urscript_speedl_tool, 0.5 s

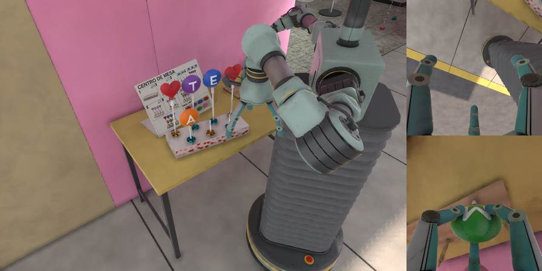R 252 880 1518, 0 100 0, -93 0 38, 47, tips 0 -28 146, 27 16 146, -31 18 147. L 124 505 617, 0 100 -1, 1 1 100, 142, tips 0 82 146, 71 -41 147, -71 -41 147. Base. Camera 988, -3 66 75, 100 4 0

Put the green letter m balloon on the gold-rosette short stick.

speedl(in_tool([0.000, 0.000, -0.091, 0.00, 0.00, 0.00]), a=5) # right
rq_move(197) # right
set_thumb([0.000, 0.000, 0.000]) # right
set_index([0.000, 0.000, 0.000]) # right
set_middle([0.000, 0.000, 0.000]) # right
speedl(in_tool([0.000, 0.000, 0.000, 0.00, 0.00, 0.00]), a=5) # left
rq_move(0) # left
set_thumb([0.000, 0.000, 0.000]) # left
set_index([0.000, 0.000, 0.000]) # left
set_middle([0.000, 0.000, 0.000]) # left
set_base([0.000, 0.000, 0.000])
